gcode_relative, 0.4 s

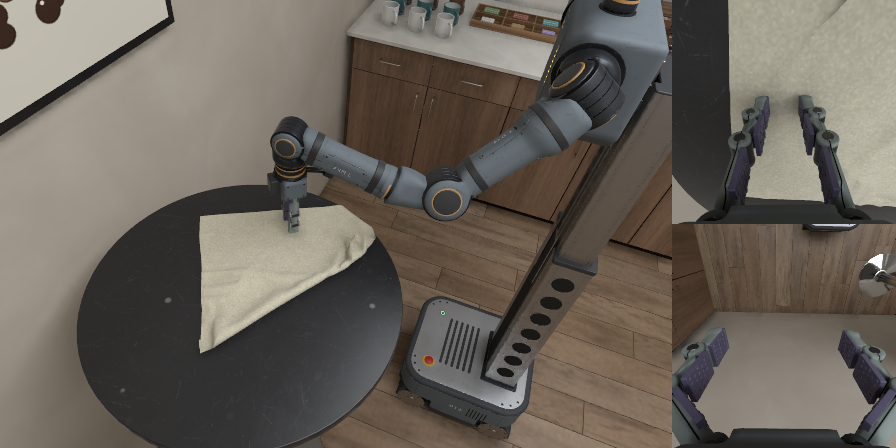R 403 -337 1417, 0 0 -100, 0 100 0, 106. L 569 402 1106, 1 1 -100, -67 74 0, 30. Camera 223 1088 1908, 22 -65 -73, -93 -38 5

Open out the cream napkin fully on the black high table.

T1 G91 G1 X-0.3 Y0.0 Z0.1 A0.0 B0.0 C0.0 S106.0
T2 G91 G1 X-1.6 Y-1.2 Z5.0 A8.7 B-9.9 C-0.8 S30.3
